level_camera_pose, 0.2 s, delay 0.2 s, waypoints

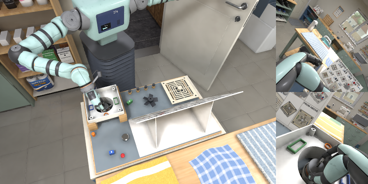R -182 713 438, 27 96 7, 31 -1 -95, 23, tips 18 14 105, 17 62 106, 5 38 53. L 377 352 897, -60 10 -80, -76 -40 52, 81, tips 13 10 103, 18 -89 104, 3 -89 105. Base. Camera 1630, 0 80 60, 100 1 0
R454678360527596507531499405023t500500500i500500500m500500500 L594588474440510420424460552081t500500500i500500500m500500500 B500500500

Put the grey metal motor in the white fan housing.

R454678359527596508531499405032t498492500i499508500m500499504 L594588474441510420424460552081
